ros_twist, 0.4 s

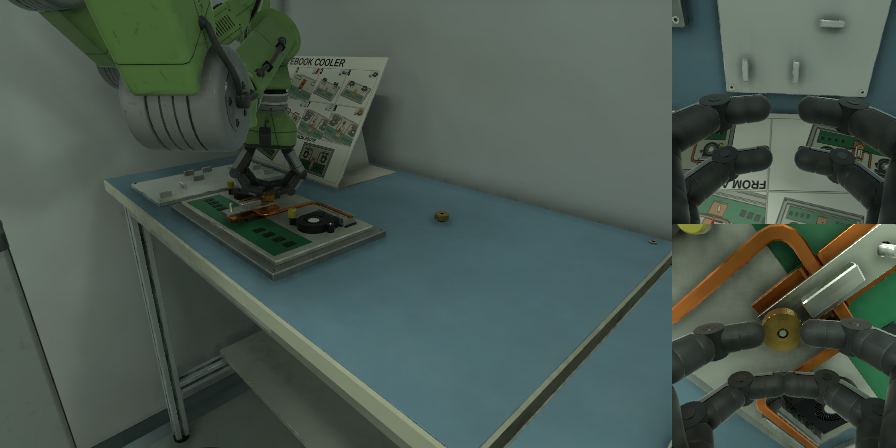R 315 48 36, -5 7 -100, -81 58 8, 19, tips 18 -18 130, 18 17 130, -18 5 129, -18 -6 128. L 463 317 106, 0 0 -100, -2 100 0, 15, tips 18 15 130, 18 -16 131, -18 -15 130, -18 15 130. Base. Camera -62 -585 283, 59 70 -39, 76 -65 -1

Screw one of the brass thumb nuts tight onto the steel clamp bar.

right_twist: {linear: {x: 0.006, y: -0.004, z: -0.002}, angular: {x: -0.04, y: -0.01, z: -0.44}}
right_gripper: {position: 0.004}
right_thumb: {thumb_x: 0.000, thumb_y: 0.000, thumb_z: 0.000}
right_index: {index_x: 0.000, index_y: 0.000, index_z: 0.000}
right_middle: {middle_x: 0.000, middle_y: 0.000, middle_z: 0.000}
right_ring: {ring_x: 0.000, ring_y: 0.000, ring_z: 0.000}
left_twist: {linear: {x: 0.000, y: 0.000, z: 0.000}, angular: {x: 0.00, y: 0.00, z: 0.00}}
left_gripper: {position: 0.015}
left_thumb: {thumb_x: 0.000, thumb_y: 0.000, thumb_z: 0.000}
left_index: {index_x: 0.000, index_y: 0.000, index_z: 0.000}
left_middle: {middle_x: 0.000, middle_y: 0.000, middle_z: 0.000}
left_ring: {ring_x: 0.000, ring_y: 0.000, ring_z: 0.000}
cmd_vel: {linear: {x: 0.000, y: 0.000}, angular: {z: 0.000}}
